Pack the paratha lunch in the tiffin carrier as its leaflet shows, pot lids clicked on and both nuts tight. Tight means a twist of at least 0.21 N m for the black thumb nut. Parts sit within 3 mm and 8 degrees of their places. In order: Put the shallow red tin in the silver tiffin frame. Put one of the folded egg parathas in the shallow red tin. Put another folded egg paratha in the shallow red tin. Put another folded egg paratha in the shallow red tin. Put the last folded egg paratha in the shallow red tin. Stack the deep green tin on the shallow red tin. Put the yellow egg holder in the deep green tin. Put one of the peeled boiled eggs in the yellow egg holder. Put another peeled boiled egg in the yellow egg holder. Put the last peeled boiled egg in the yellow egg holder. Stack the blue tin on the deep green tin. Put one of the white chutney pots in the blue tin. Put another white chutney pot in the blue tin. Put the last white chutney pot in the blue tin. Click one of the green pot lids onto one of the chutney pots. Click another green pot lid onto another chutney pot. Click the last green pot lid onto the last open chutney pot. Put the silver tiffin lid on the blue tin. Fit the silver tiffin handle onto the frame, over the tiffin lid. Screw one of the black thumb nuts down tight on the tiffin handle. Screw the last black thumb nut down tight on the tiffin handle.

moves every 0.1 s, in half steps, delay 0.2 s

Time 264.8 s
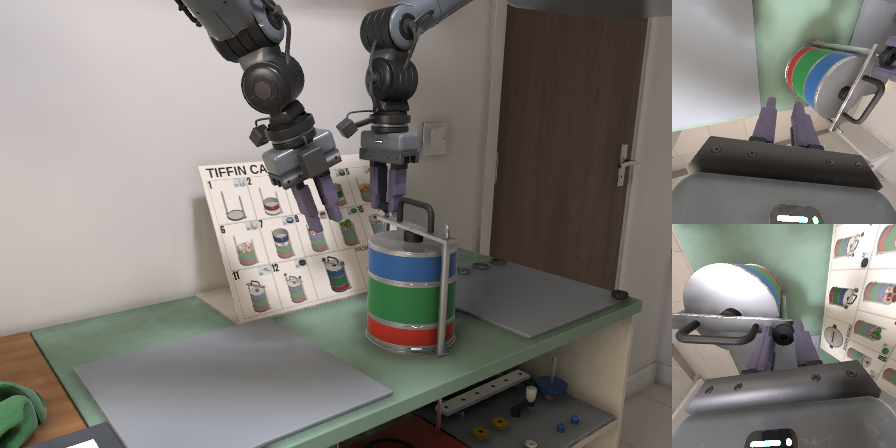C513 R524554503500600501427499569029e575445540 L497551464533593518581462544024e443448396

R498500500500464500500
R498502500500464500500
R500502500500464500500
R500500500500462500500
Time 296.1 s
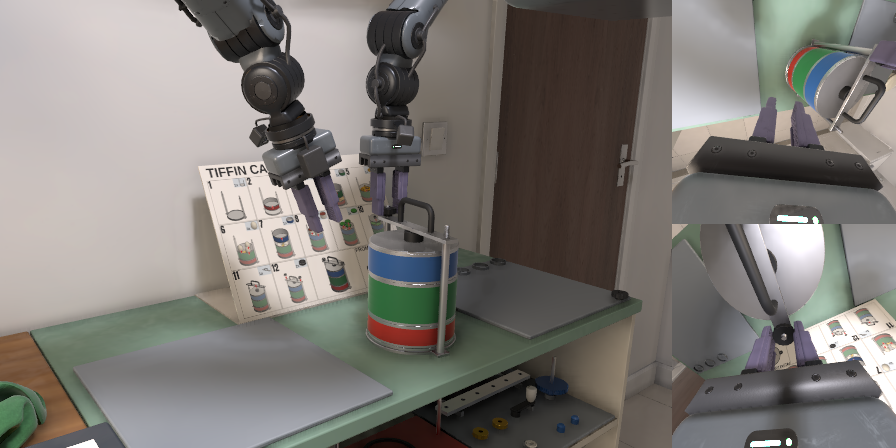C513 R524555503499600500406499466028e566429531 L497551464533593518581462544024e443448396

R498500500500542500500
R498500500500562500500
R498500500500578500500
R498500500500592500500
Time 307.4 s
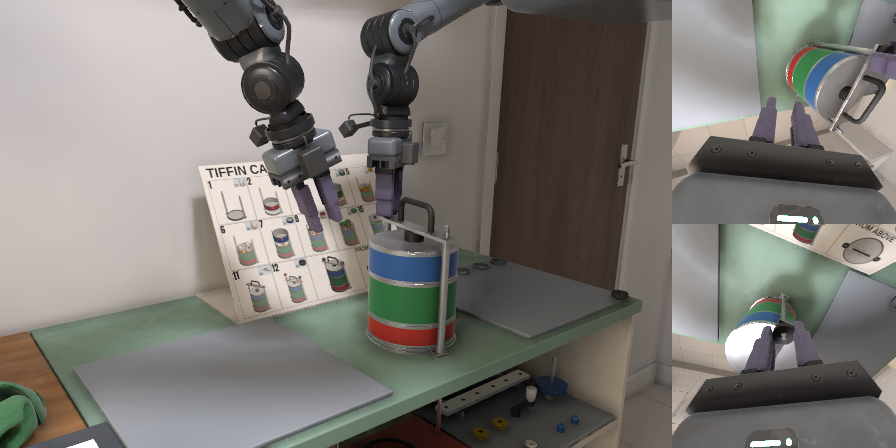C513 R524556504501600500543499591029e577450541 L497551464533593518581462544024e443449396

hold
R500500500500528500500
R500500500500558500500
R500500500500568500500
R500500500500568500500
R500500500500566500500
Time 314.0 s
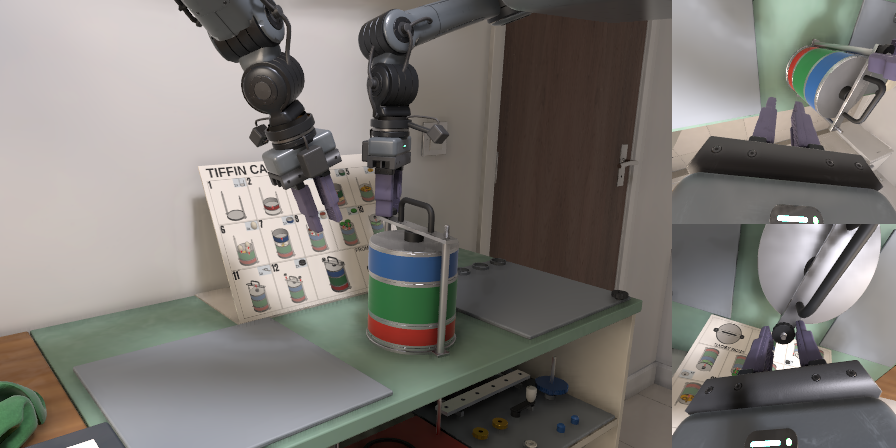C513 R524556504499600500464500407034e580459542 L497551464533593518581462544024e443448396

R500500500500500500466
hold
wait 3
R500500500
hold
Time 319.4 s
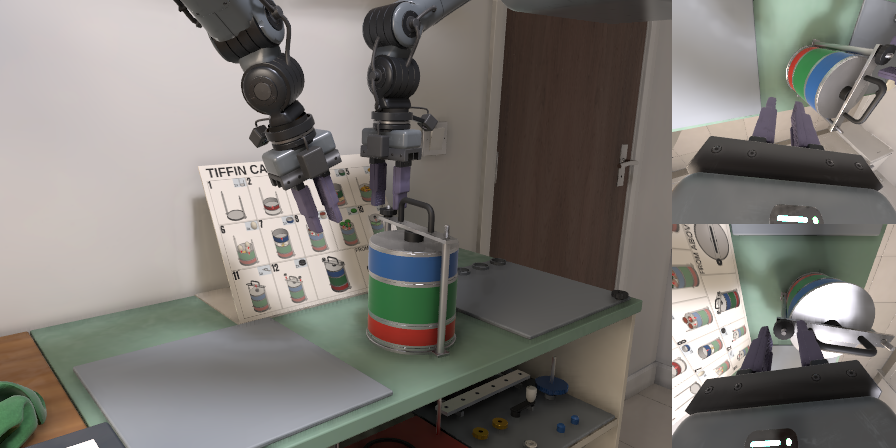C513 R525552504500600499585500447036e575442540 L497551464533593518581462544024e443448396

R498500500500404500500e484468486
R498500500500402500500e484464486
R500498500500406500500e486468486
R500498500500416500500e488472488
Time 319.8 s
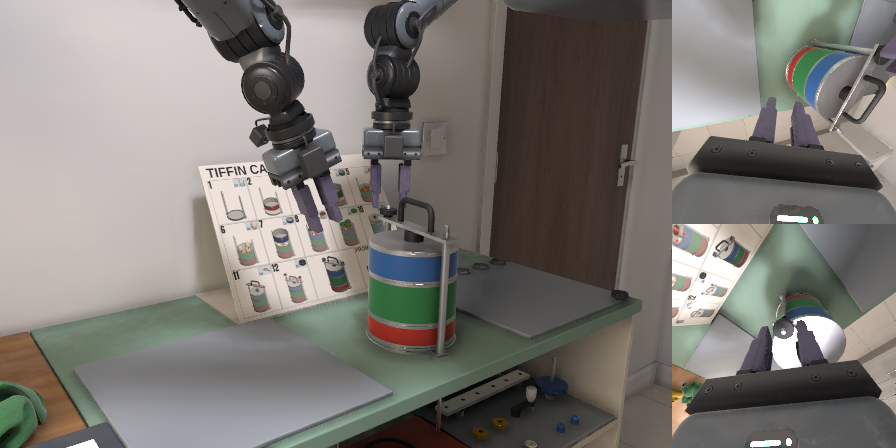C513 R524553504500600500598500519036e572436537 L497551464533593518581462544024e443448396

R502504500500428500500e488480486
R500508502500446500500
R500512500500462500500
R498512500500478500500
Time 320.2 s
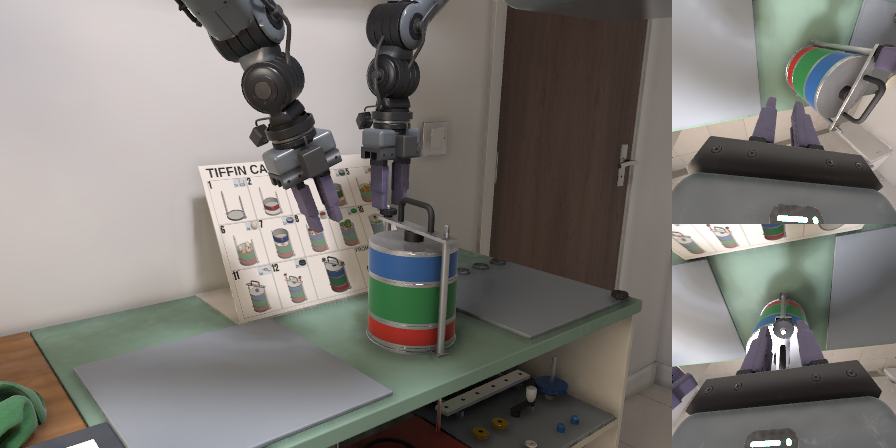C513 R524553504500600500570499572036e569431534 L497551464533593518581462544024e443449396

R498514500500490500500e501516504
R500508500e505516507
hold
hold
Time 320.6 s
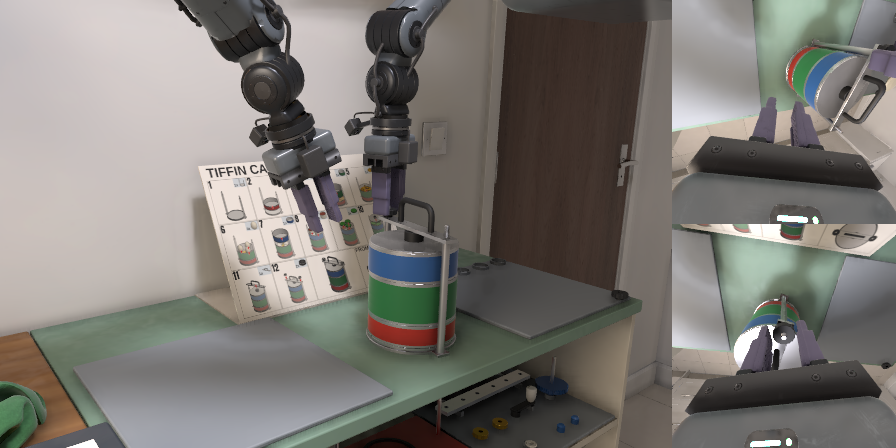C513 R524556504501600500558500581036e568433534 L497551464533593518581462544024e443448396

R500498500500500500464
R500500500
hold
hold
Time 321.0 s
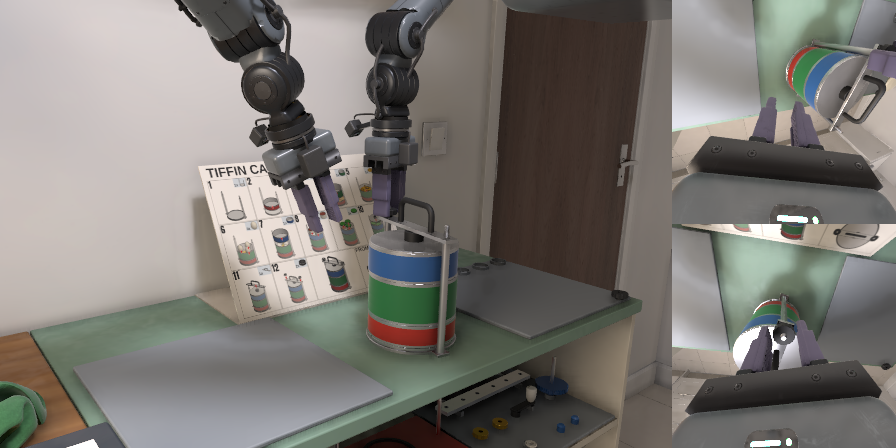C513 R524556504501600500558500581036e569433534 L497551464533593518581462544024e443448396

hold
hold
R500500500500504500500
R500500500500518500500
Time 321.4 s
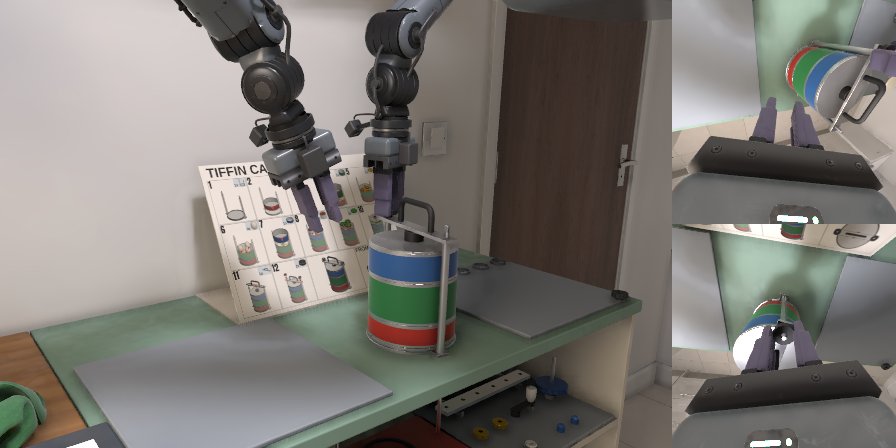C513 R524556504501600500558499581028e569434534 L497551464533593518581462544024e443448396

R500500500500538500500
R500500500500560500500
R500500500500566500500
R498500502500542500500
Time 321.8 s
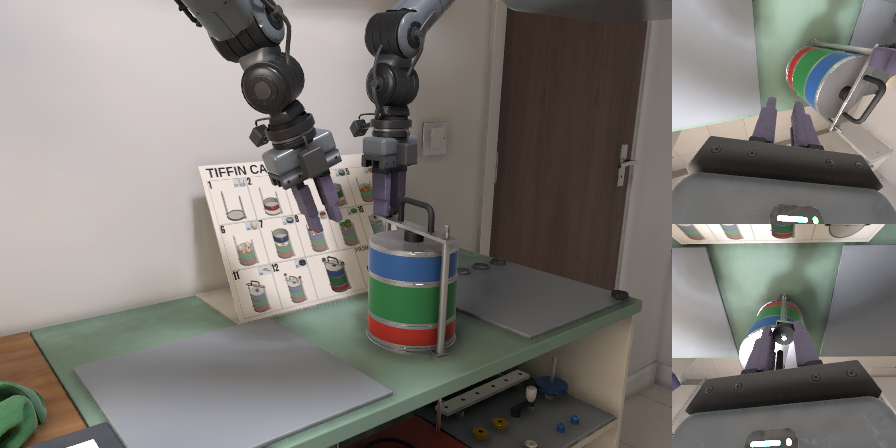C513 R525556504501600500577499563029e570436536 L497551464533593518581462544024e443448396

R500502500500514500500
hold
hold
R500500500500544500500e505508505
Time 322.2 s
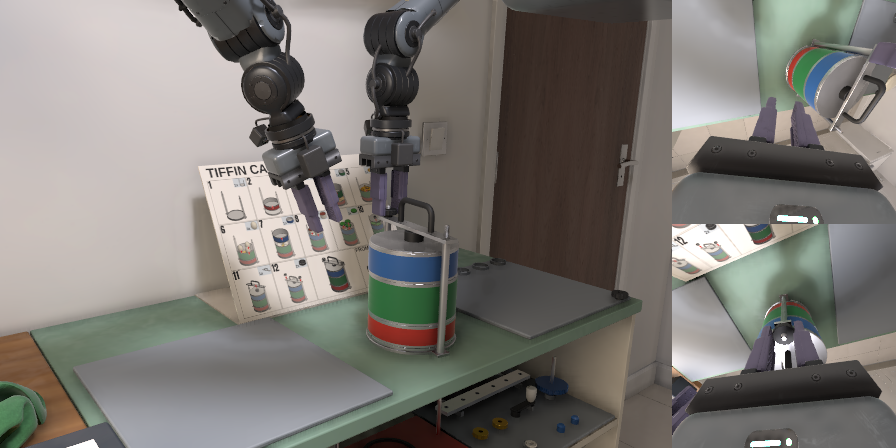C513 R524556504501600500588499548029e571438537 L497551464533593518581462544024e443448396

R500500498500586500500e512524510
R500500498500600500500e518532513
R500500498500598500500e516532512
R500502500500562500500e511518506
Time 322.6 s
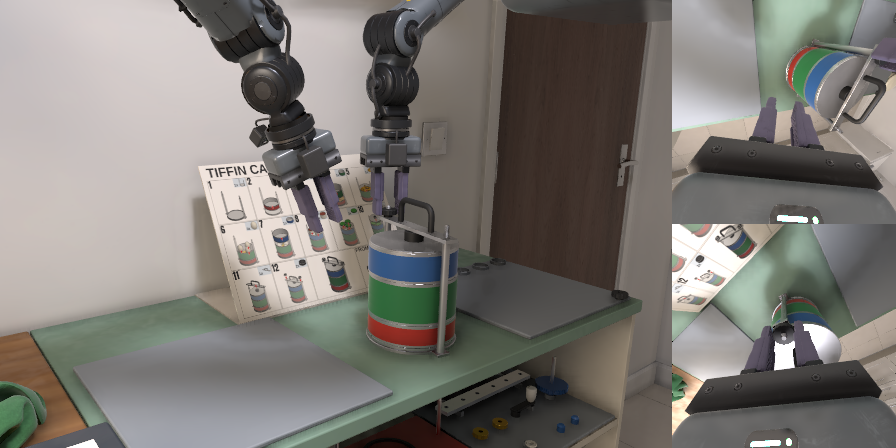C513 R524555504501600500600499499029e573443539 L497551464533593518581462544024e443448396

hold
R500500500500504500500
hold
hold
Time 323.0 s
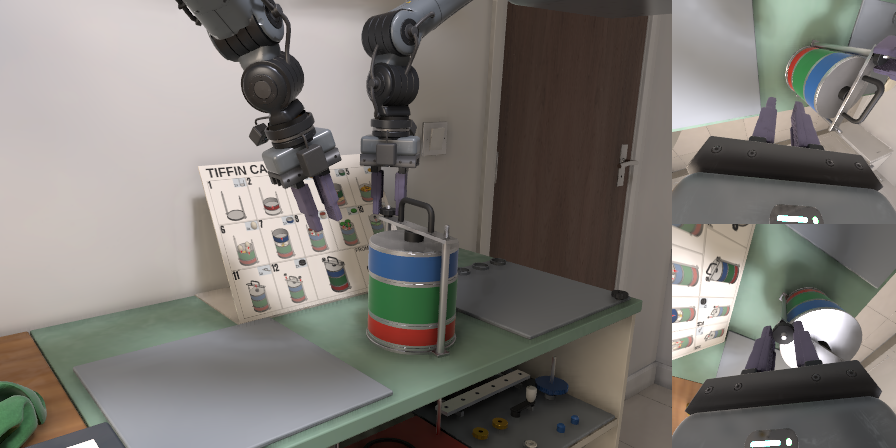C513 R525556504500600500596500472028e575445540 L497551465533593518581462544024e443448397

R498500500500526500500
R498500500500552500500
R498500500500576502500
R498500500500590500500e513526506
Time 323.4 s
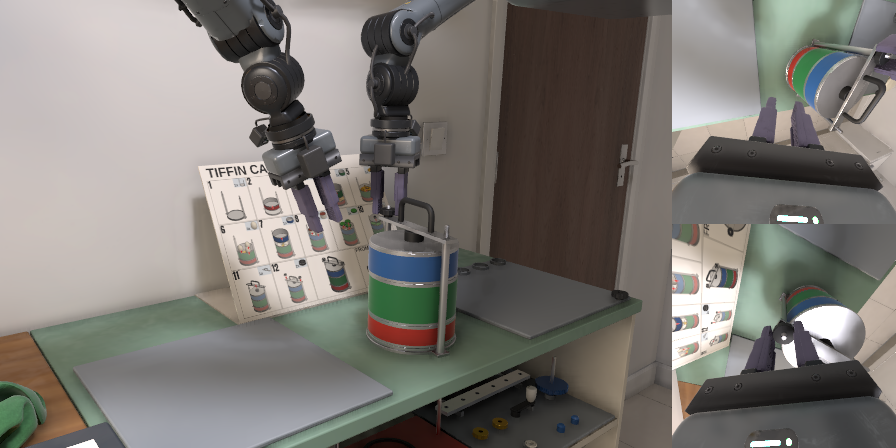C513 R525556504500600499589499454029e575447540 L497551464533593518581462544024e443448397

R500500500500596500500e511524504
R500500500500598500500e513526504
R500500500500600500500e512530502
R500502500500598500500e512530502
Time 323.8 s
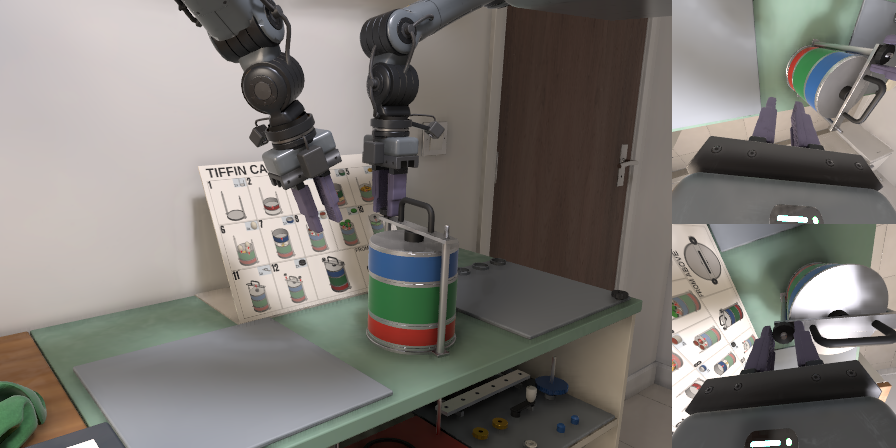C513 R524555504500600499537500407030e578453541 L497551464533593518581462544024e443448396

R500502500500598500500e512528500
R502502500500592500500e510524501
R500502500500556500500
R500502500500520500500
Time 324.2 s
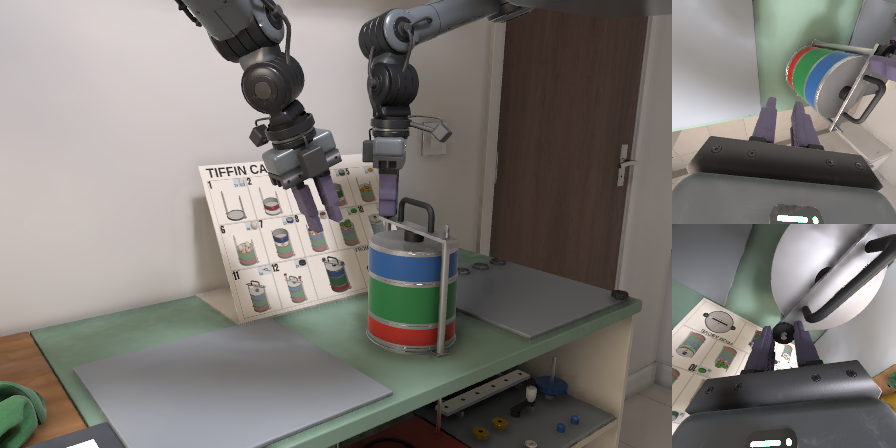C513 R524555504499600500466500406029e581459541 L497551464533593518581462544024e443448397

hold
hold
hold
hold
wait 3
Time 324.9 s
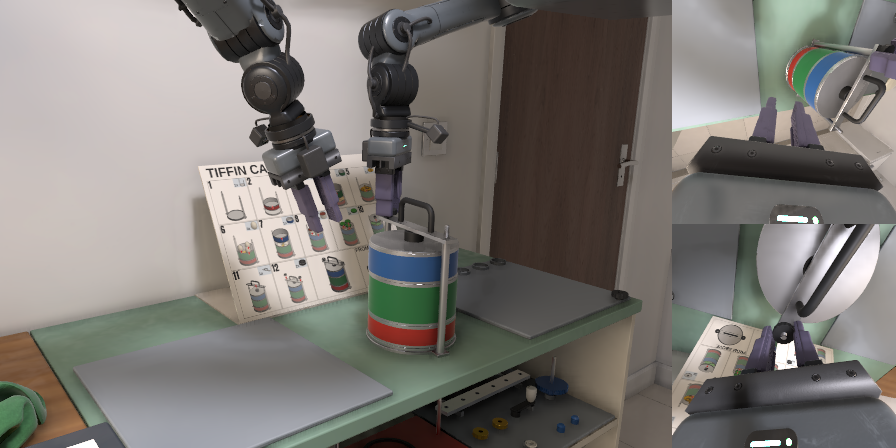C513 R524556504499600500458500409029e581459541 L497551464533593518581462544024e443448396

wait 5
R500500500500500500515
R500500500500500500507
hold
hold
hold
hold
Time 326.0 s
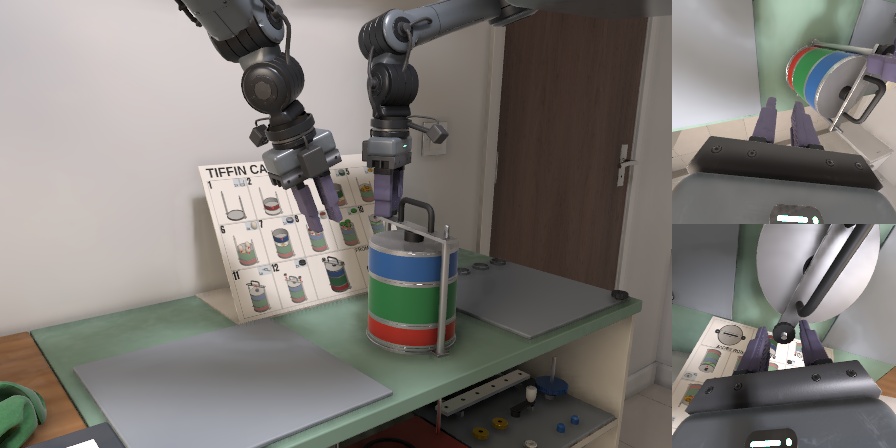C513 R524556504499600500458500409036e581459541 L497551464533593518581462544024e443448397

hold
R500490500e498484502
R502478500e495466505
R502472500500492500505e495464505
R504474499500482500504e499472506
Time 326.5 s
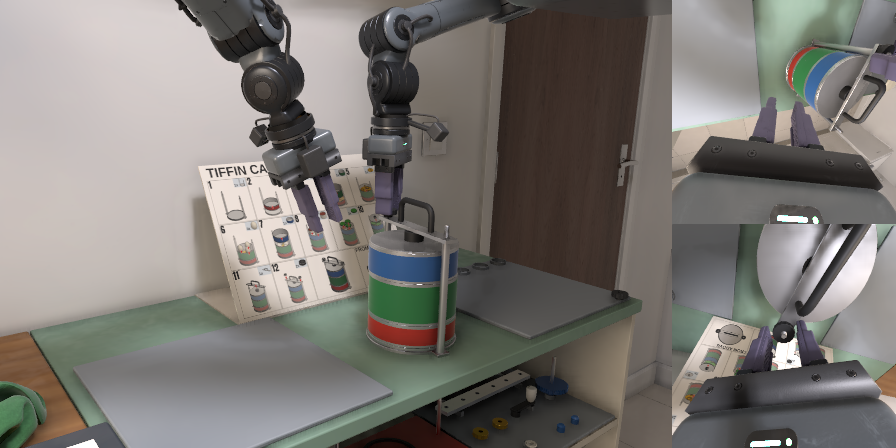C513 R524553504499600500458500409036e580456542 L497551464533593518581462544024e443448397

R507472503500474500500
R509470505500468500500
R515476506500464500500
R524486509500464498500
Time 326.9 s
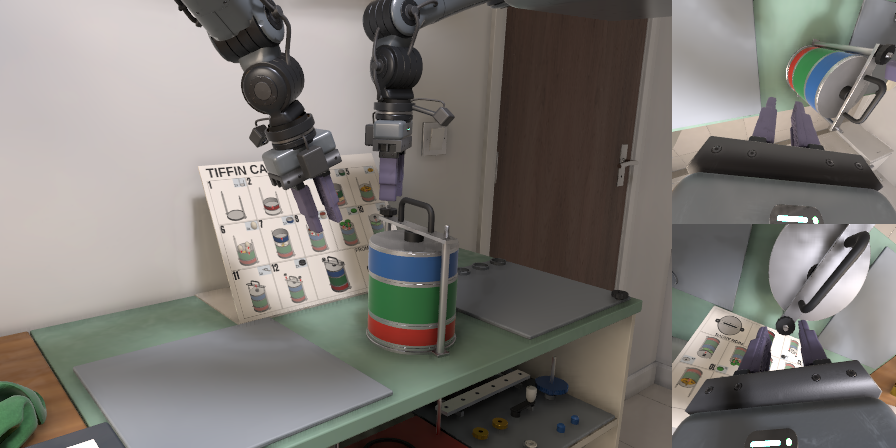C513 R526547504499600500476500403040e581450544 L497551464533593518581462544024e443448396

R532496511500464498500
R535502515500464500500
R539506515500464500504
R541504514500464500500
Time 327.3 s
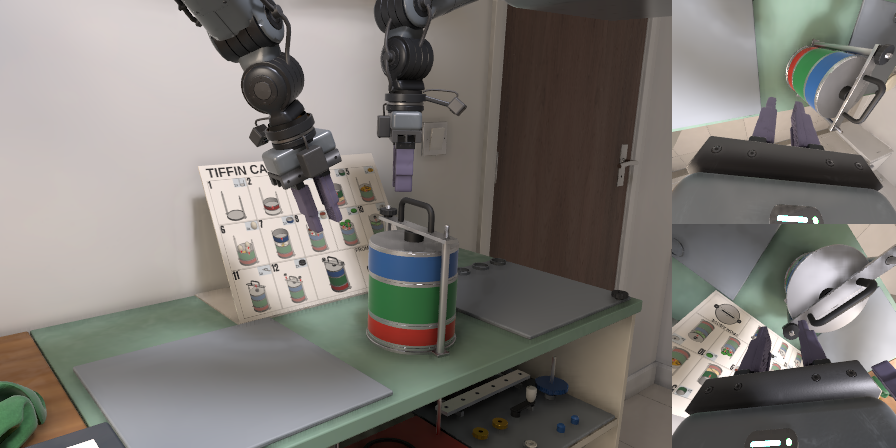C513 R532545507499600500504500400040e586447547 L497551464533593518581462544024e443448396

R541506514500464500500e531486516
R541506516500464500500
R541506516500464500500
R540506512500466500500
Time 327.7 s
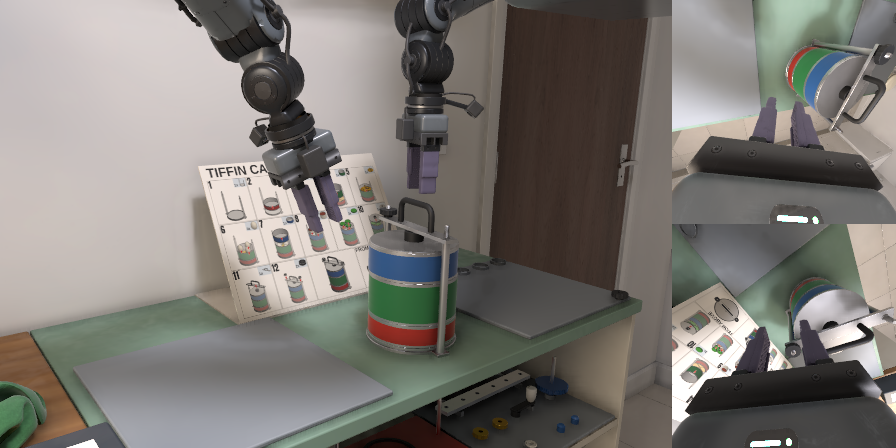C513 R541546510499600500532500405044e593444551 L497551464533593518581462544024e443448396

R538506513500466500500
R537504515500464500500
R539504515500464500503
R541504514500464500500
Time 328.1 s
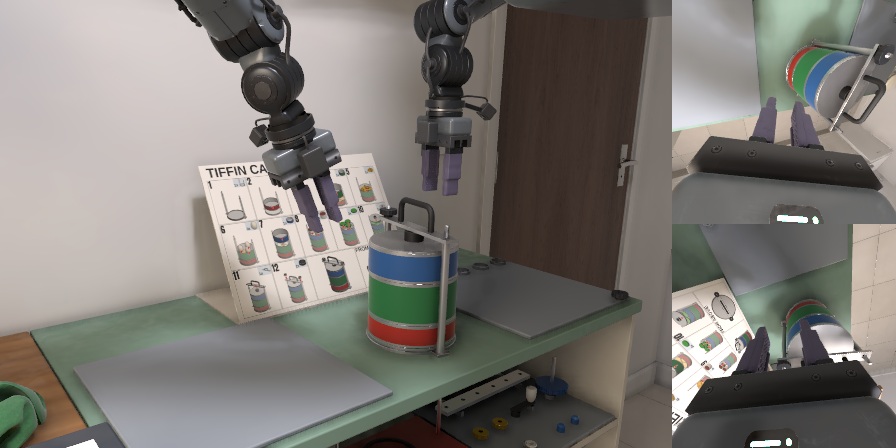C513 R550548513499600499557500417044e601443554 L497551464533593518581462544024e443448396

R542506514500464498500
R541506514500464498500e531490507
R538506513500464500497e531486507
R537506515500464500500
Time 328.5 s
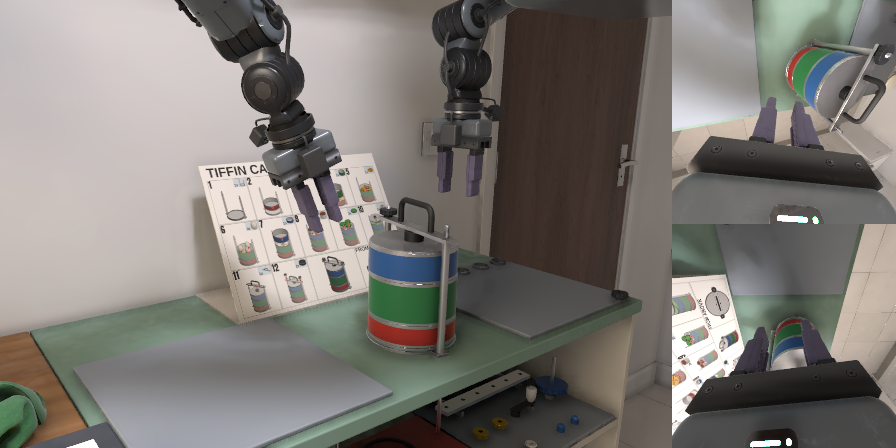C513 R559549516500600499577499437047e609442556 L497551464533593518581462544024e443448396

R541506514500464500500
R542506514500464500507
R542506512500464500500
R542508512500464500500
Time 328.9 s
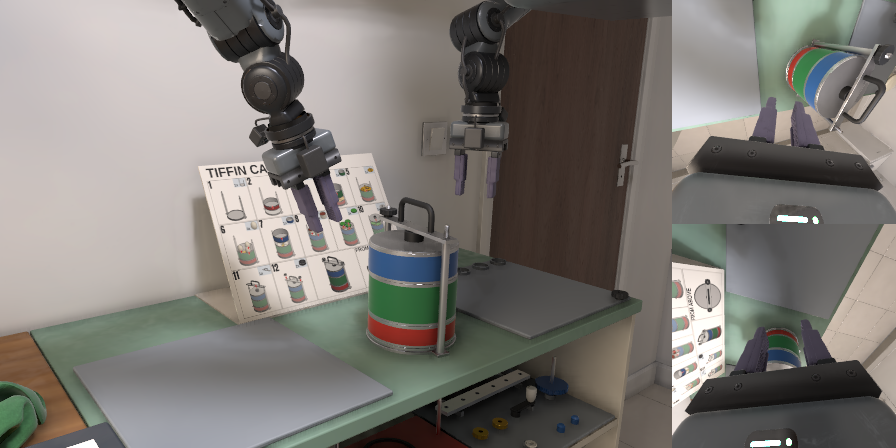C513 R568550520500600499592500461044e618440557 L497551464533593518581462544024e443448396

R544512510500464500500e555516502
R546516507500466500500e557522500
R547520505500466500500e560526497
R549520505502464500500e562528495
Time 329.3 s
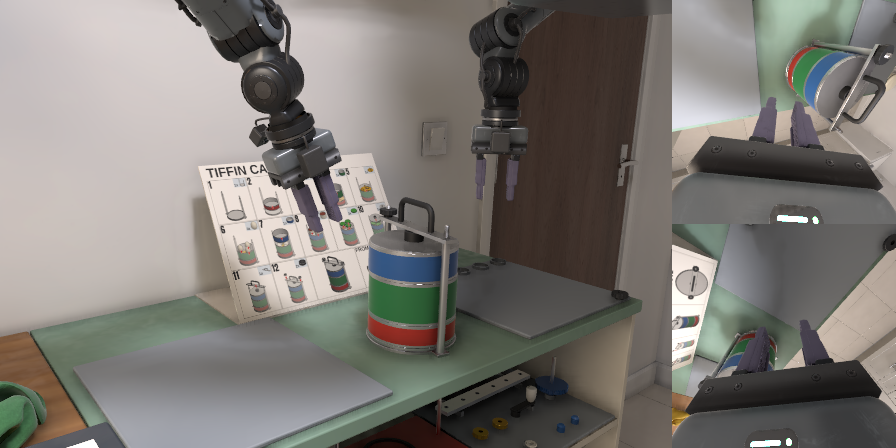C513 R578553522500600499599500487044e629442557 L497551465533593518581462544024e443447397

R549520505500462500500e567530490
R549522505500464500500e567528486
R549524505500464500500
R545524503500464500500
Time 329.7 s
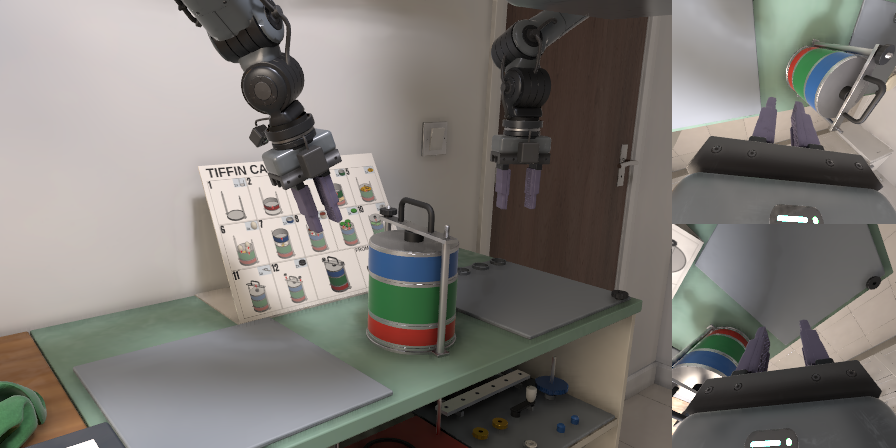C513 R589557523501600500599500515044e643449555 L497551464533593518581462544024e443448397

R547524505500464500500e558518481
R547522505500464500500e564516479
R547522503500464500500e553510478
R543524506502464502500e553510476
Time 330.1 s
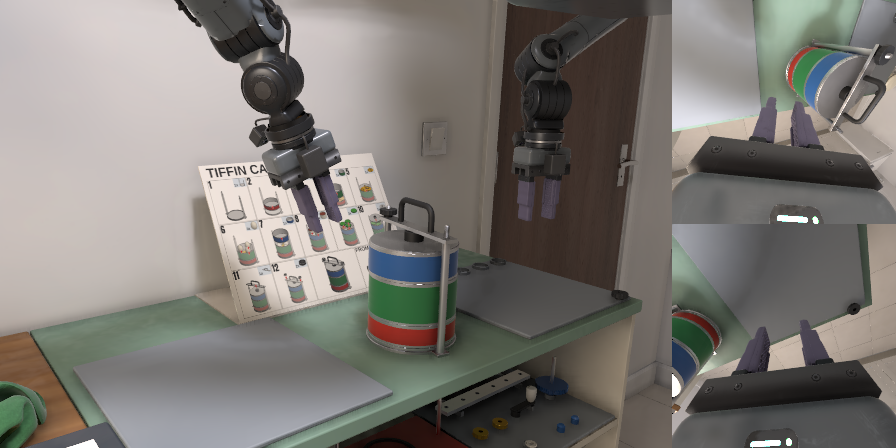C513 R600563524501600499591499542044e656452551 L497551464533593518581462544024e443447397

R547526503500464502500e553510474
R549522503500464500500e549502475
R547522505500464500500e549502473
R549522505500464500500e548502471
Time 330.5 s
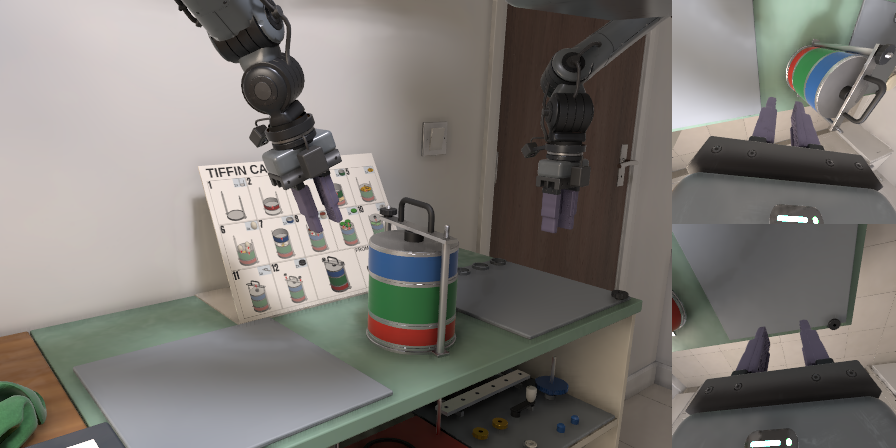C513 R610568525500600500575500566044e667453546 L497551464533593518581462544024e443448396

R551522505500464500500
R551520503500462500500
R547522503500462500500
R549524503500464500500
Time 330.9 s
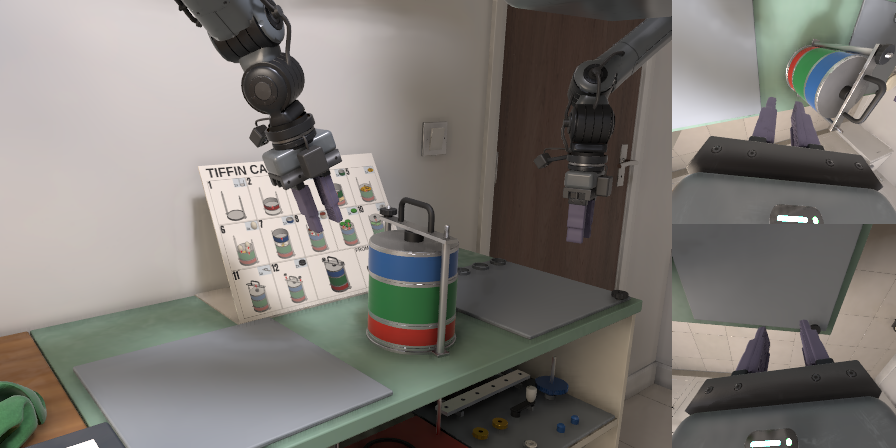C513 R621573526501600500554500584044e676453540 L497551464533593518581462544024e443448396

R549522505500464500500
R549522505500464502500
R549528503500464500500
R549536501500464500500e517506481
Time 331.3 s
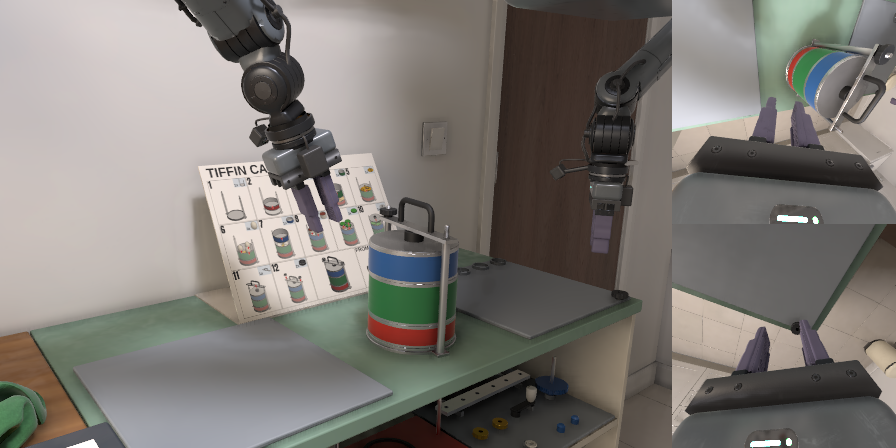C513 R632578527500600500529500596044e683452535 L497551464533593518581462544024e443448396

R542550500500466500500
R538564498500470500500
R518568501500480502500
R508562499502492500500
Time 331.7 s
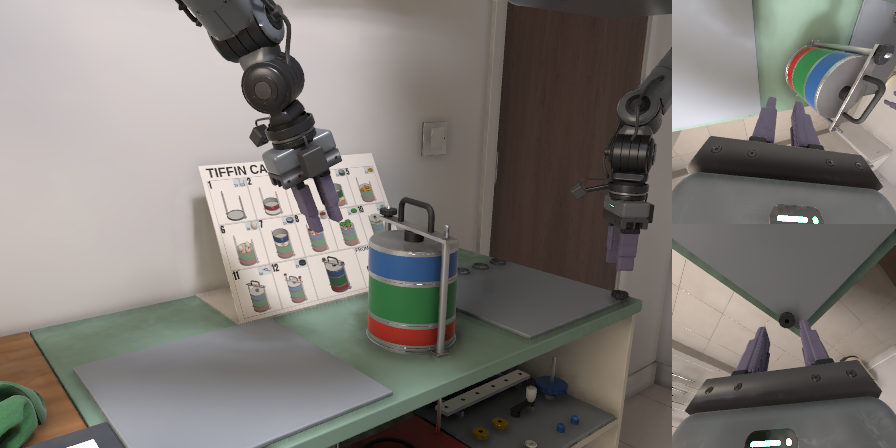C513 R641589527500600500503500600044e683455534 L497551464533593518581462544024e443448397

R500548498502498500500
R498532500
R500516502e497514496
R500506500
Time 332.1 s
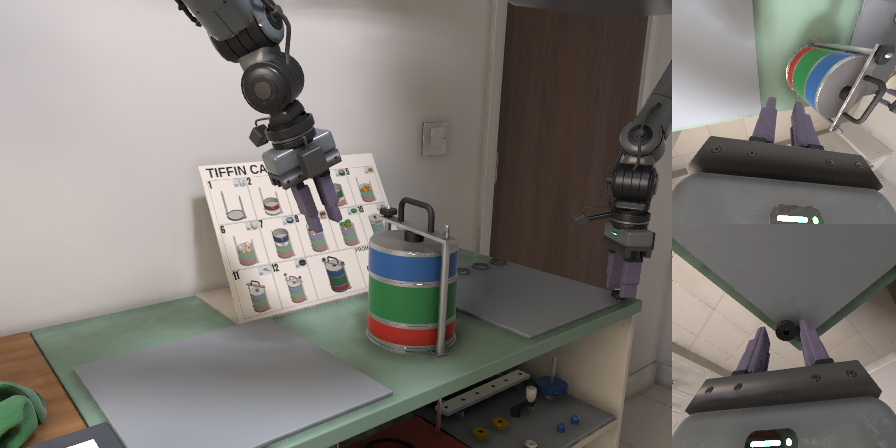C513 R642600527500600501499499600044e677463537 L497551464533593518581462544024e443448397

hold
hold
hold
hold
R502500502500500500496
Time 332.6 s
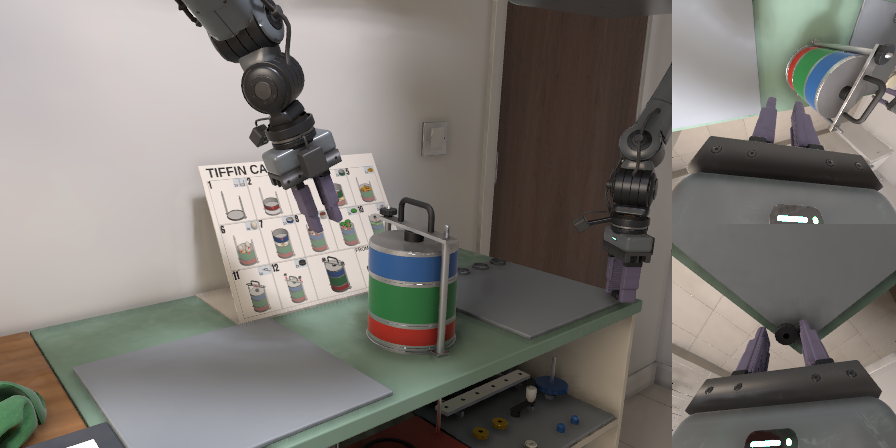C513 R642601527500600501499499600044e678464536 L497551464533593518581462544024e443447397

R503502504500500500494
R503502506
hold
hold
R500500500500500500462
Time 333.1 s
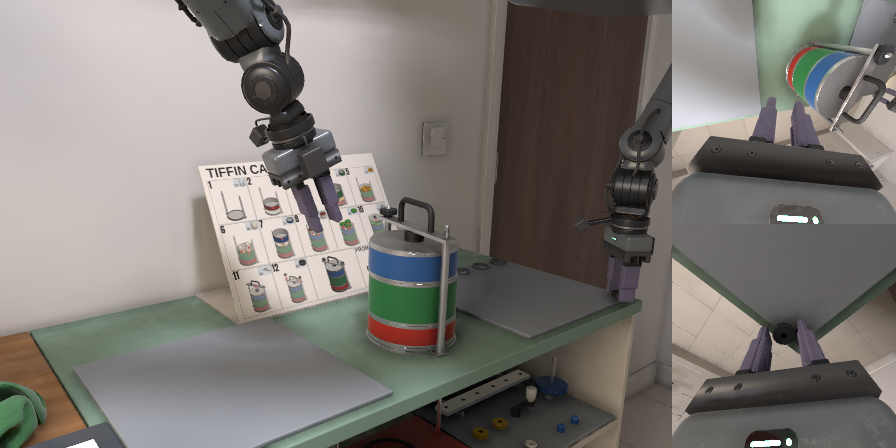C513 R643601528500600501499499600038e678464536 L497551464533593518581462544024e443447397

hold
hold
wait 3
R500484500
R498468500
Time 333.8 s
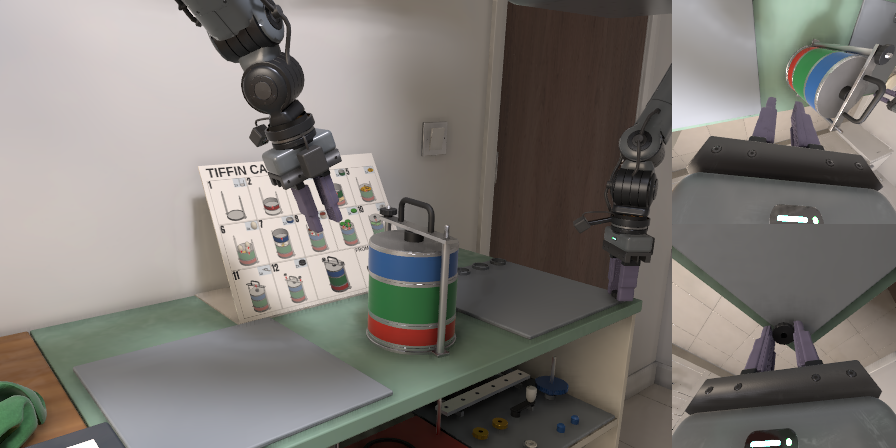C513 R643601528500600501499499600029e678464536 L497551464533593518581462544024e443447397

R492456501
R480448499
R459442498
R441440499
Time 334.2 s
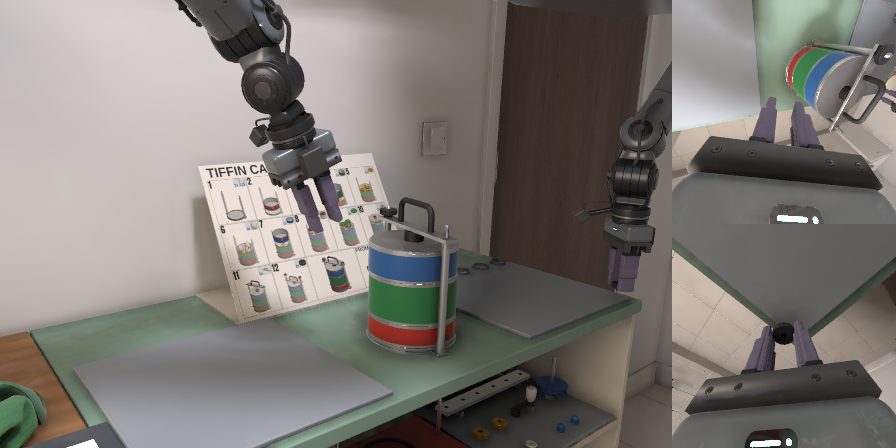C513 R641594528500600501499499600029e682458534 L497551464533593518581462544024e443447397

R431444496
R424448493
R417452488
R415458484
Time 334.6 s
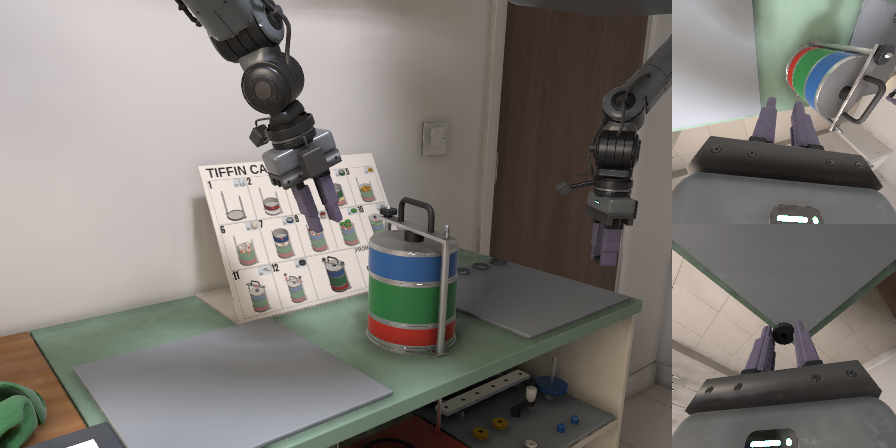C513 R628581527500600501499499600029e680456536 L497551464533593518581462544024e443447397

R415462482e435518540
R414466480e425518541
R415468482e421520538
R416468480e416518535
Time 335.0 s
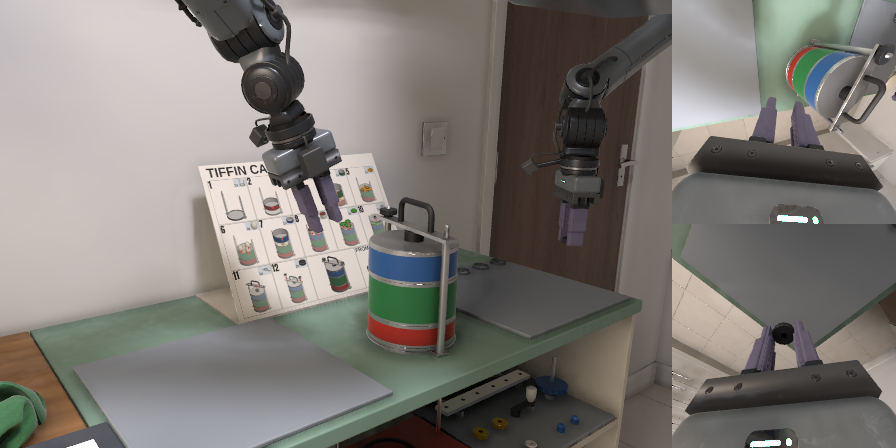C513 R609571523500600501499499600029e667460544 L497551464533593518581462544024e443447397

R417466474e410516532
R418466468e403516526
R419468461e398514521
R421466457e388500521
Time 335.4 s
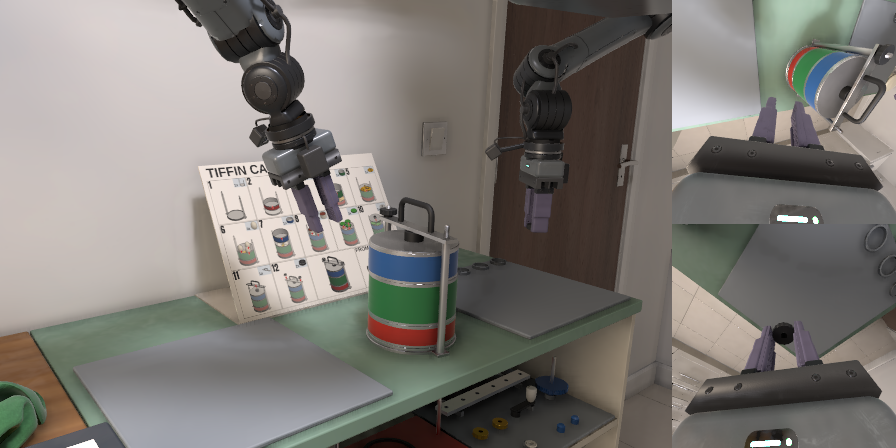C513 R590564518500600501499499600029e647464551 L497551464533593518581462544024e443447397

R426468450e375476518
R433470443e366458512
R438470434e364456498
R443470428498500500500e368458485
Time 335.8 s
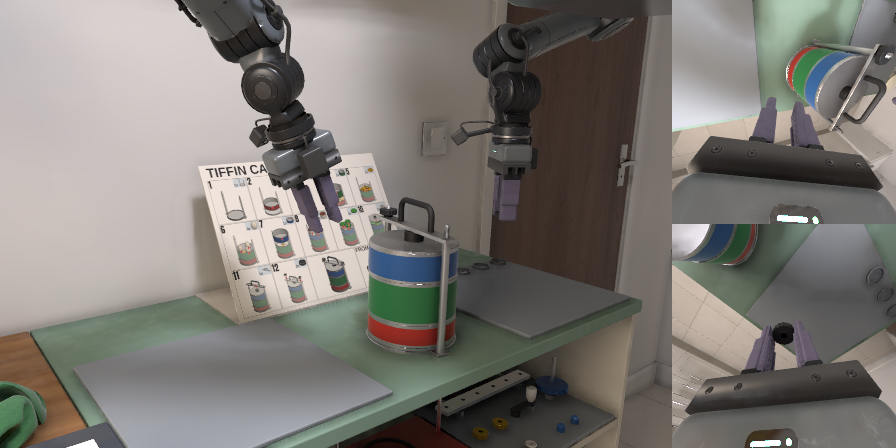C513 R573556508500600501499499600029e619459555 L497551464533593518581462544024e443447397

R446470425e375456474
R449470427e383460463
R449470427e390460452
R449474427e399464446
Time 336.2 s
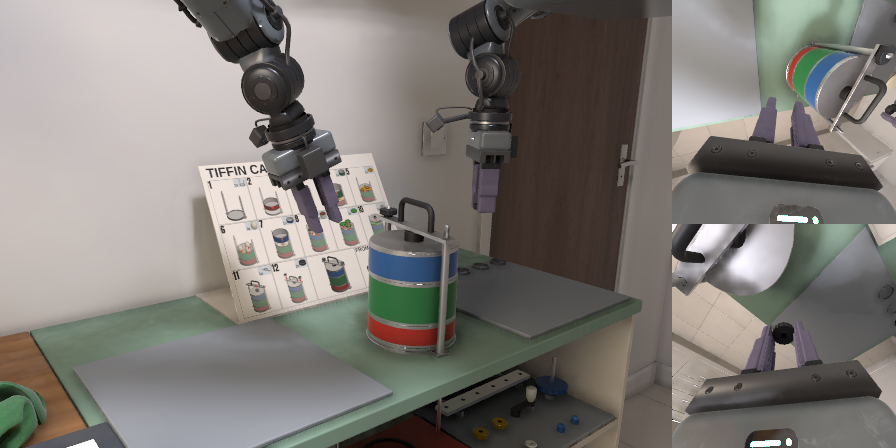C513 R561550492500600501499499600029e591450549 L497551464533593518581462544024e443448397

R449482427e413482442
R451492430e423488441
R459504443e435486443
R470516458e455498456
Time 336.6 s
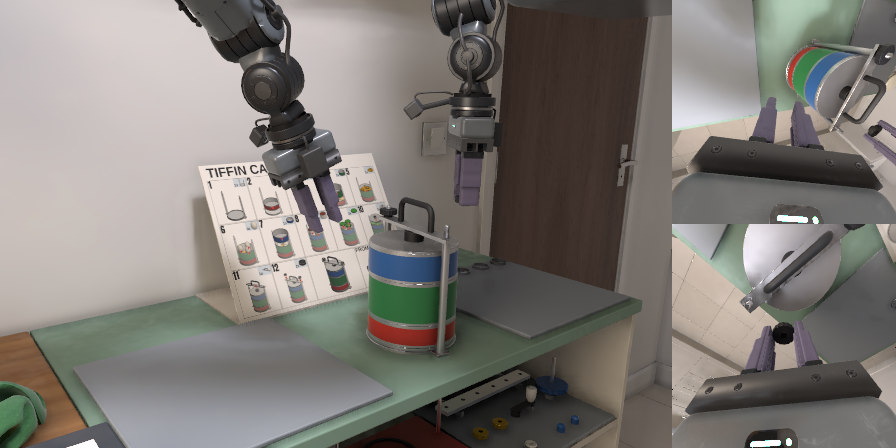C513 R550545475500600500499500600029e570445536 L497551464533593518581462544024e443448397

R480522477
R493524493
R500514500
hold
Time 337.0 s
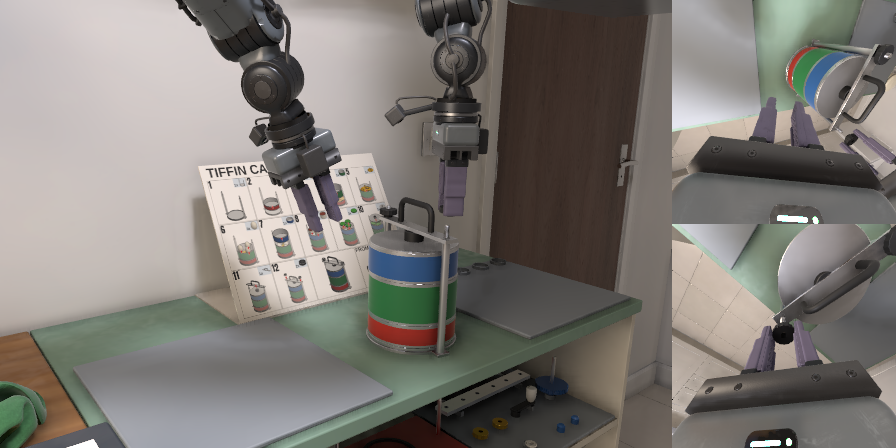C513 R544549467500600500499500600029e564446530 L497551464533593518581462544024e443447397

hold
R500500500
hold
R498500498
R498502498
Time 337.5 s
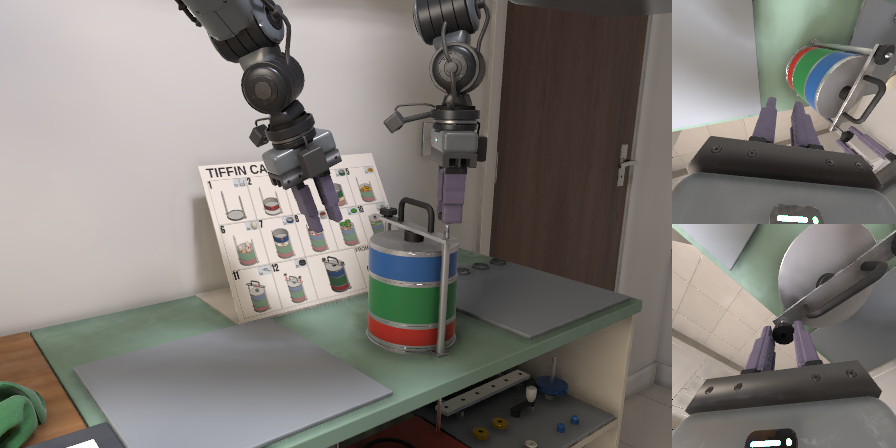C513 R544550468500600500499500600029e564446530 L497551464533593518581462544024e443447397

R498502498
R498504500
R498504500
R500504498
